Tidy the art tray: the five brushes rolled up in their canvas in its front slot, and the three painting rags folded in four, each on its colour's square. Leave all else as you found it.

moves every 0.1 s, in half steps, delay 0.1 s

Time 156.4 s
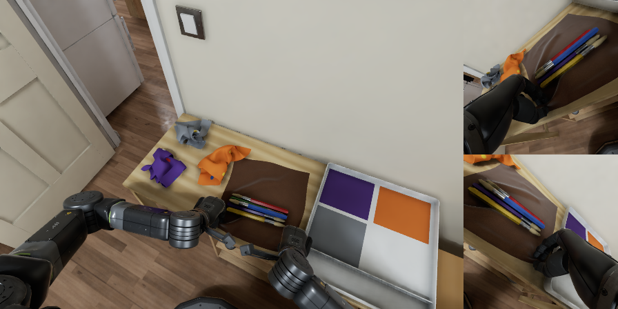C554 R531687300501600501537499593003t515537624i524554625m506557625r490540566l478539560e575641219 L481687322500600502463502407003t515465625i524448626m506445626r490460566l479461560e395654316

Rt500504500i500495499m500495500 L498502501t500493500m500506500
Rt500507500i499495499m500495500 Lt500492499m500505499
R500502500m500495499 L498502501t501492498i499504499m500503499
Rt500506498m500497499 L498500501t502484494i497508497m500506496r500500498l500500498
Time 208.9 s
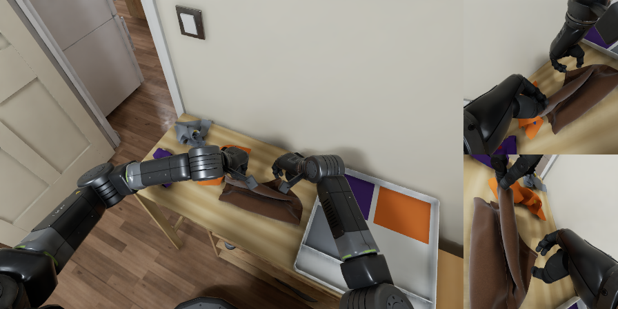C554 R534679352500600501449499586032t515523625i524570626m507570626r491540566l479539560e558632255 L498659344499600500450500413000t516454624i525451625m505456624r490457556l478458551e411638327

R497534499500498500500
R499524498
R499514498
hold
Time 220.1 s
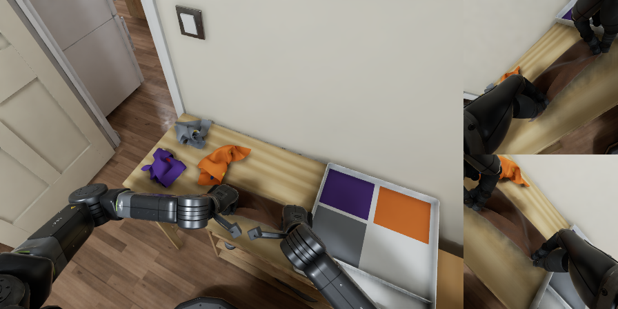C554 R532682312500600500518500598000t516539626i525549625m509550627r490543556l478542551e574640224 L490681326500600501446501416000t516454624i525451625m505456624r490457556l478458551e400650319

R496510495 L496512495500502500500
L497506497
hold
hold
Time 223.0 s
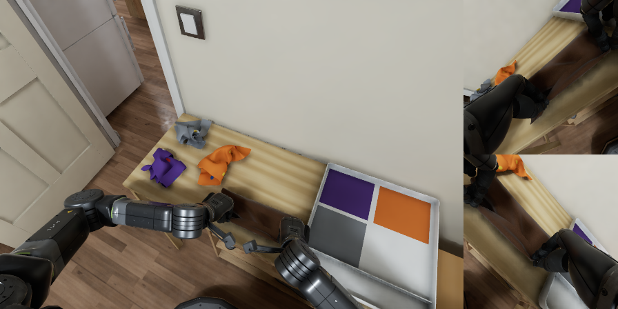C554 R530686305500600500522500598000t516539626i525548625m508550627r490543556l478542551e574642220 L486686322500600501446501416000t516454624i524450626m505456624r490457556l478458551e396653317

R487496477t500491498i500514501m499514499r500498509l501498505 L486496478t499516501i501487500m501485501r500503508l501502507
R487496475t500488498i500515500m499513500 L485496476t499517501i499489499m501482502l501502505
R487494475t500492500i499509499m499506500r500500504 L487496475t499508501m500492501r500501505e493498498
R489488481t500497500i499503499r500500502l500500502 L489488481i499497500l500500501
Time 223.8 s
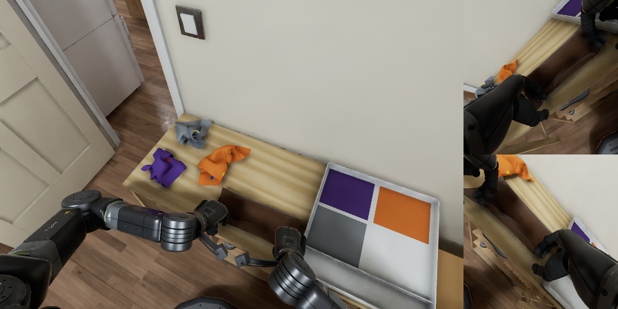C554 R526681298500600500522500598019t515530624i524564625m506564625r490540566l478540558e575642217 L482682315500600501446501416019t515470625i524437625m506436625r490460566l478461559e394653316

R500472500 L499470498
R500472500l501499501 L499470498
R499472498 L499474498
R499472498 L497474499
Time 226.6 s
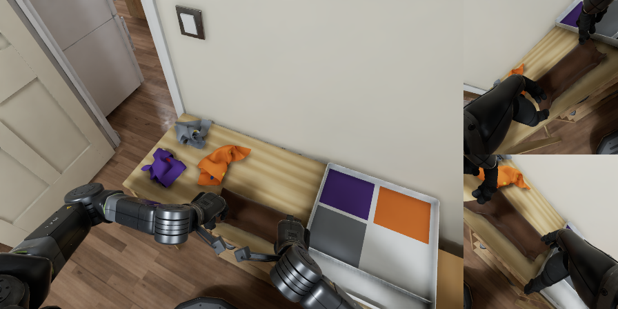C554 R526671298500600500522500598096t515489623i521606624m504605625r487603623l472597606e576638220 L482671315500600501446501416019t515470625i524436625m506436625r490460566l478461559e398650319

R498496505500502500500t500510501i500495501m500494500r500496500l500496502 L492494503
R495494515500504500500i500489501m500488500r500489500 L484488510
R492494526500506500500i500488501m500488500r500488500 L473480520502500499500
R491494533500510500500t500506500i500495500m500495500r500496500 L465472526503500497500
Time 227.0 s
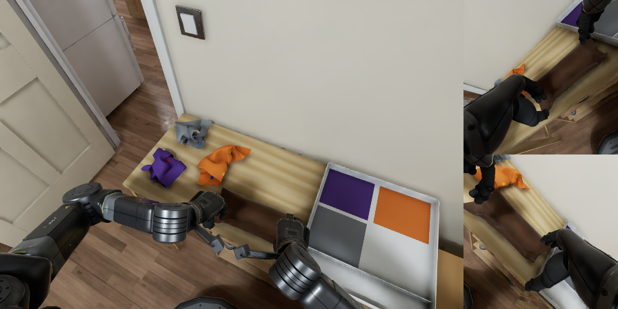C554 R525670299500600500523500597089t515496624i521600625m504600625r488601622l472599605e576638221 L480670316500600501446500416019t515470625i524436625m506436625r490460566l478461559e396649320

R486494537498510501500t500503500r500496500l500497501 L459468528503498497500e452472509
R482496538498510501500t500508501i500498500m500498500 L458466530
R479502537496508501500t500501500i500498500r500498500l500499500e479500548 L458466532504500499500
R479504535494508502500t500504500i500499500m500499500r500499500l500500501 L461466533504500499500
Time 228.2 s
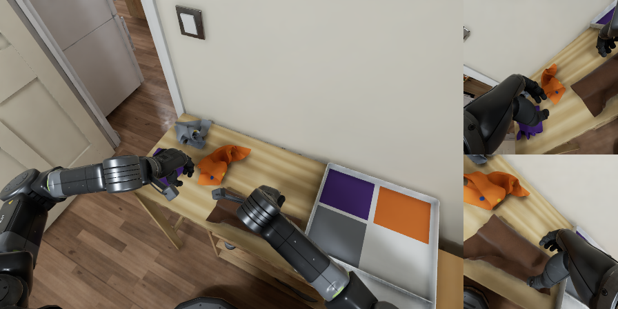C554 R513673323495599490539511591075t515502625i521592626m504592625r488592622l472593608e559640249 L458651341505599509450510414019t515470625i524436625m506436625r490460566l478461559e369633320

R483502523496506501500 L483476530506498498500
R488502515 L487482522
R495500508500502500500 L491488512502498499500
L497494503
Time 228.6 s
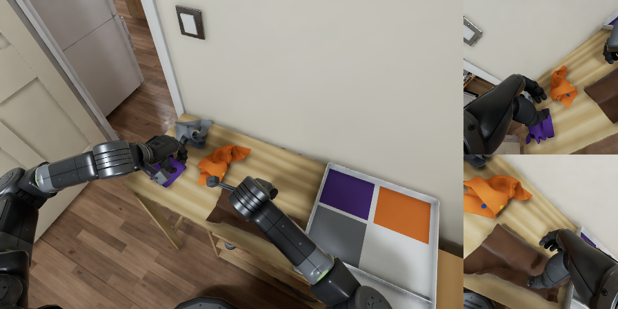C554 R509674328494599488543514589075t515502625i521592626m504592625r488592622l472593608e554640255 L454646349506599512452513413019t515470625i524436625m506436625r490460566l478461559e365629319

hold
hold
hold
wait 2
R502498495 L504498494
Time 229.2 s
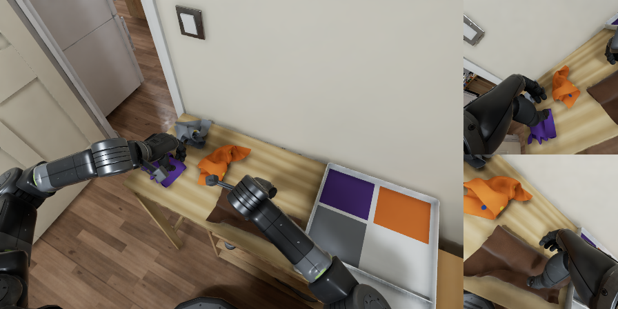C554 R509674329494599488543514589075t515502625i521592626m504592625r488592622l472593608e553640255 L454646349506599512452514413019t515470625i524436625m506436625r490460566l478461559e365629318

hold
R503498497
hold
hold
R497498486502500499500
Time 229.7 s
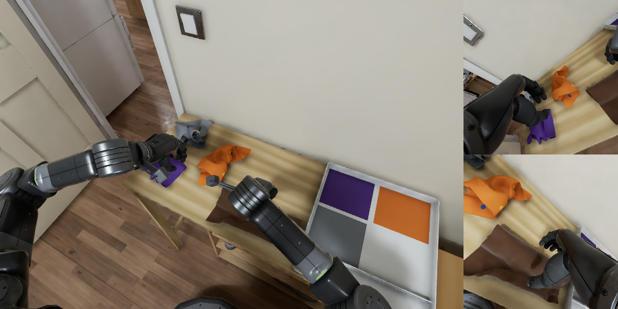C554 R509674329494599488543514589075t515502625i521592626m504592625r488592622l472593608e553640255 L454646349506599512452514413019t515470625i524436625m506436625r490460566l478461559e365629319

R494500472504500499500
R493500458504500499500
R491498450506500498500e516508479
R487500445506500498500e515508477
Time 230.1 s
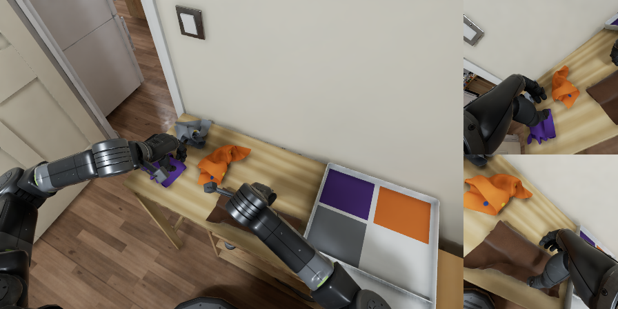C554 R508674324495599490543512589075t515502625i521592626m504592625r488592622l472593608e555642252 L454646349506599512452514413019t515470625i524436625m506436625r490460566l478461559e365629319

R487502447506500498500e512510479
R490512459504500499500
R494524470
R496522484500500500500
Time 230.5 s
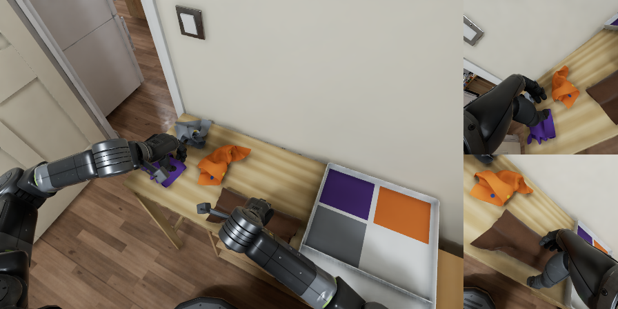C554 R505676314496600494544507590075t515502625i521592626m504592625r488592622l472593608e558644247 L454646349506599512452514413019t515470625i524436625m506436625r490460566l478461559e365629319

R497516492
R499508496
hold
hold
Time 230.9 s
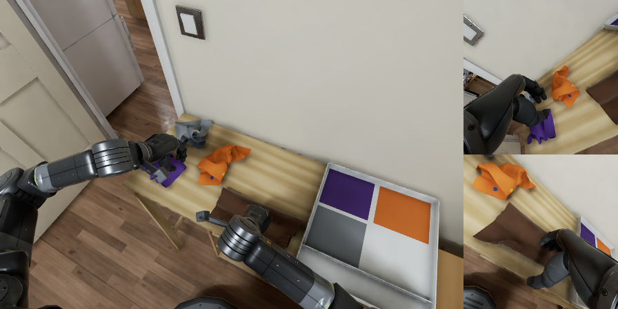C554 R505680312497600494544507590075t515502625i521592626m504592625r488592622l472593608e558646246 L454646349506599512452514413019t515470625i524436625m506436625r490460566l478461559e365629319

R501500497
R501504497
R501508497
R501508496
R499508496
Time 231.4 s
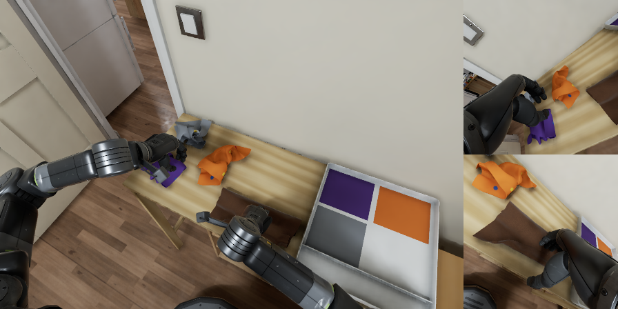C554 R505681312497600494544507590075t515502625i521592626m504592625r488592622l472593608e558647245 L454646349506599512452514413019t515470625i524436625m506436625r490460566l478461559e365629319

R499508496
R499508496
R501506496
R501502497
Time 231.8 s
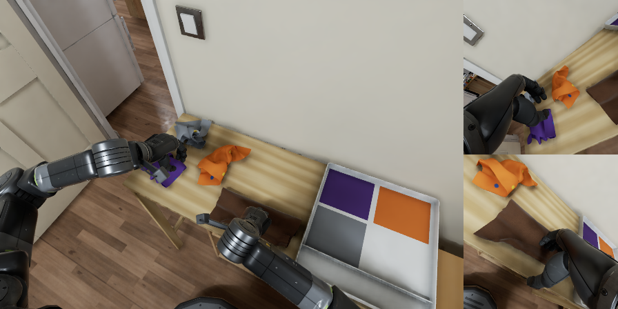C554 R504683311497600494544507590075t515502625i521592626m504592625r488592622l472593608e557648245 L454646349506599512452514413019t515470625i524436625m506436625r490460566l478461559e365629319

hold
hold
R497500492
R493502486
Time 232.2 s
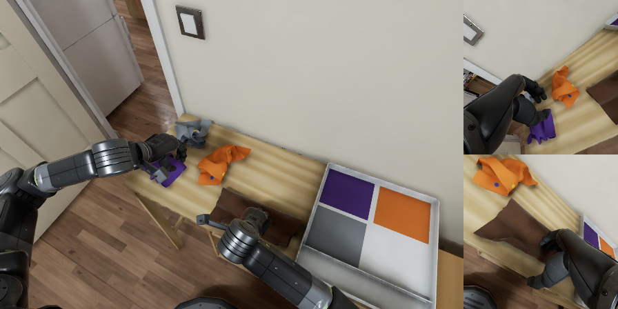C554 R504684311497600494544507590075t515502625i521592626m504592625r488592622l472593608e557648244 L454646349506599512452514413019t515470625i524436625m506436625r490460566l478461559e365629319

R491506480501500497500
R489506476
R489504474
R491502476
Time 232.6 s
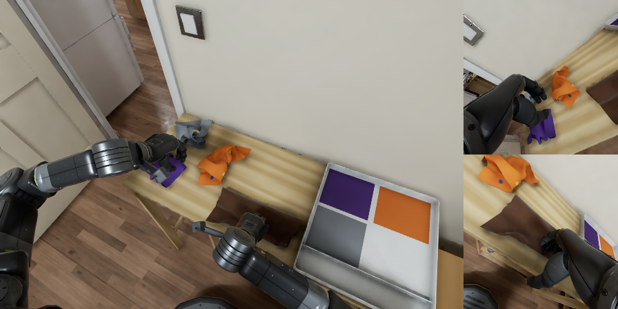C554 R502685307498600494544506590075t515502625i521592626m504592625r488592622l472593608e557650243 L454646349506599512452514413019t515470625i524436625m506436625r490460566l478461559e365629319

R489502476
R489502474
R488500472e501502497
R489500474
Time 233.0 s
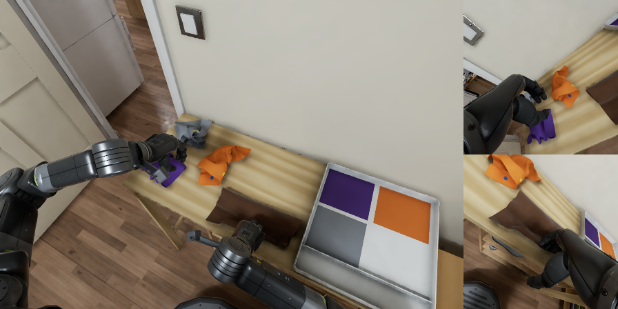C554 R499686302498600494544506590075t515502625i521592626m504592625r488592622l472593608e556652242 L454646349506599512452514413019t515470625i524436625m506436625r490460566l478461559e365629319

R487498477
R487498477
R487498477
R489496476
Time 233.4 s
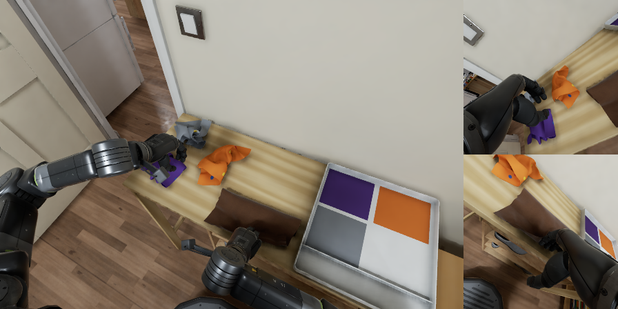C554 R497686297498600494544506590075t515502625i521592626m504592625r488592622l472593608e556653242 L454646349506599512452514413019t515470625i524436625m506436625r490460566l478461559e365629319

R491486480502500499500
R492480484504500499500
R493478488
R496480489502500499500
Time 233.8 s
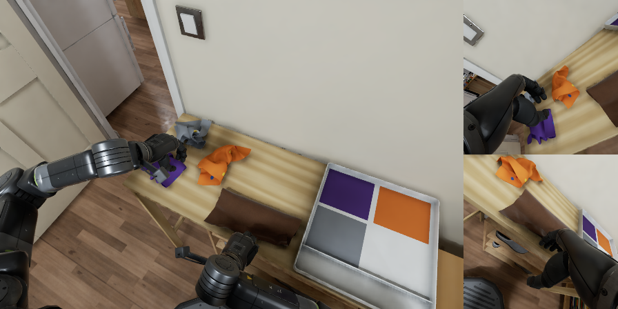C554 R494683294498600496544504590075t515502625i521592626m504592625r488592622l472593608e555653242 L454646349506599512452514413019t515470625i524436625m506436625r490460566l478461559e365629319

R498484490
R500490494502500499500
hold
R501496497
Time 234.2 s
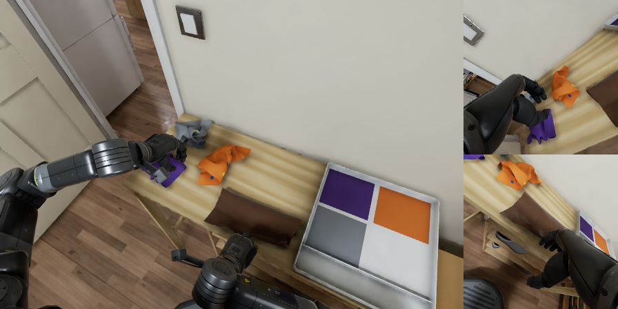C554 R494680292499600497544503590075t515502625i521592626m504592625r488592622l472593608e554653243 L454646349506599512452514413019t515470625i524436625m506436625r490460566l478461559e365629319

hold
hold
R505488509502500499500
R508478523503500497500
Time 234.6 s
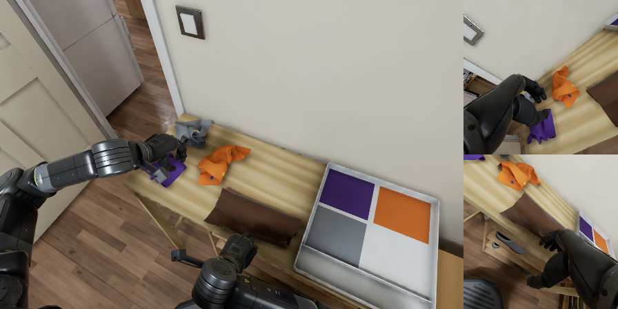C554 R494680292499600497544503590075t515502625i521592626m504592625r488592622l472593608e554653243 L454646349506599512452514413019t515470625i524436625m506436625r490460566l478461559e365629319

R514474540e505476519
R520478550502500499500e509474518
R525486559e509478512
R530498559500498500500e507484508
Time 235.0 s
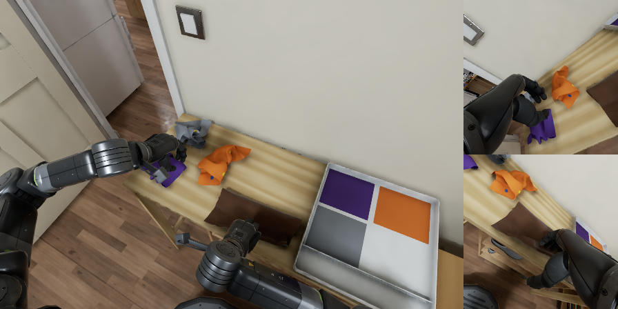C554 R497675302500600499544501590075t515502625i521592626m504592625r488592622l472593608e555649246 L454646349506599512452514413019t515470625i524436625m506436625r490460566l478461559e365629319

R530500559e507484508
R528502560e504486511
R523500558501498502500
R525500557
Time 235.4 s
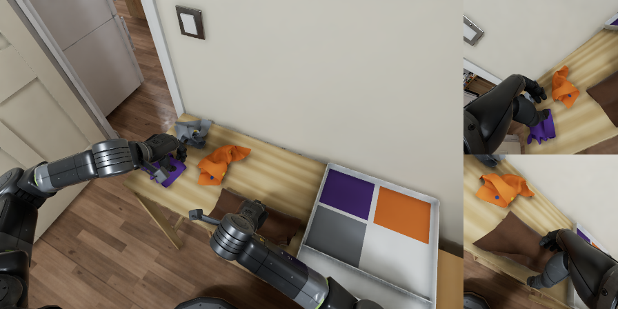C554 R503676315500600498543502590075t515502625i521592626m504592625r488592622l472593608e556645249 L454646349506599512452514413019t515470625i524436625m506436625r490460566l478461559e365629319

R529500557501500502500
R530504555498500501500
R523518541
R513530523
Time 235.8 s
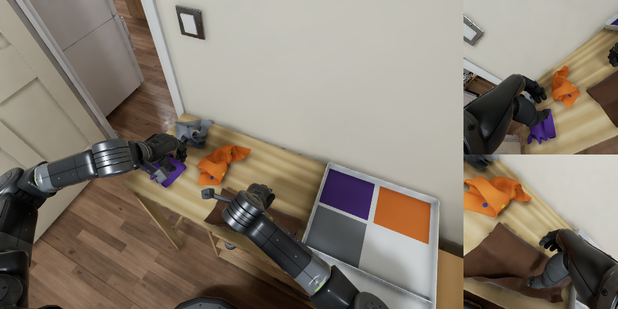C554 R509677328499600496542504591075t515502625i521592626m504592625r488592622l472593608e555643252 L454646349506599512452514413019t515470625i524436625m506436625r490460566l478461559e365629319

R505534507
R502524499
R501512497
R501504497
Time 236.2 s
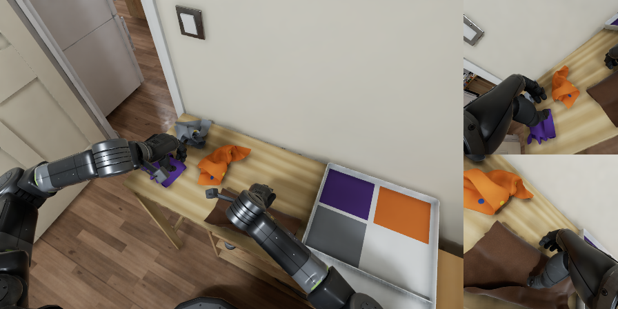C554 R510684330499600497542503591075t515502625i521592626m504592625r488592622l472593608e553645251 L454646349506599512452514413019t515470625i524436625m506436625r490460566l478461559e365629319

hold
hold
hold
R501500497
R501504497501500502500
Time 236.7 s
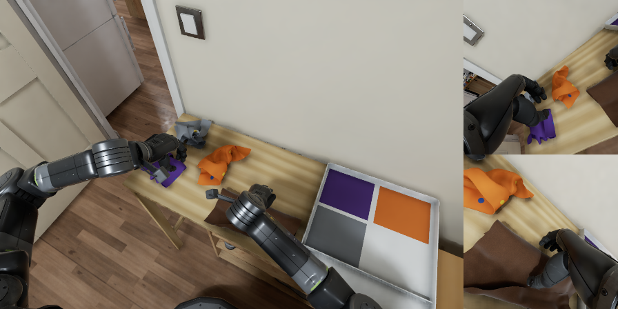C554 R510684330499600497542503591075t515502625i521592626m504592625r488592622l472593608e553645251 L454646349506599512452514413019t515470625i524436625m506436625r490460566l478461559e365629319

R501506497
R504506499
R501506497e502496499
R501504497
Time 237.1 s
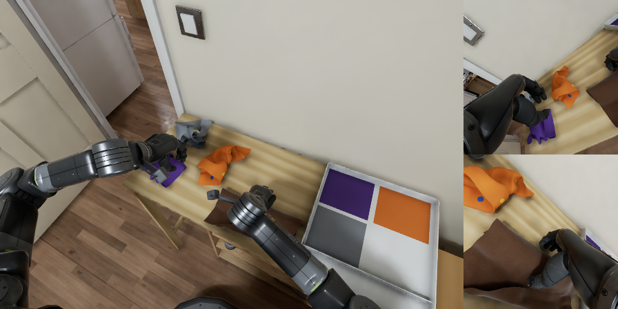C554 R510686330499600497542503591075t515502625i521592626m504592625r488592622l472593608e553646251 L454646349506599512452514413019t515470625i524436625m506436625r490460566l478461559e365629319

R501500497
hold
hold
hold
R499498496502500499500t500504500i500496500m500495500r500495500l500492501
